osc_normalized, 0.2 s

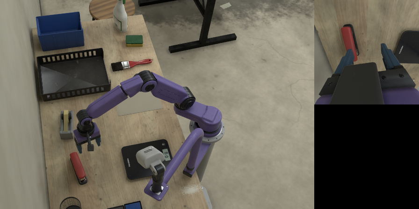R 375 398 133, 0 0 -100, -52 -85 0, 71. Camera -217 1006 1579, 26 -53 -81, -86 -51 6

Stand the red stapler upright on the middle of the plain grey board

[-0.030, 0.226, -0.065, -0.008, 0.004, -0.048, -0.51]
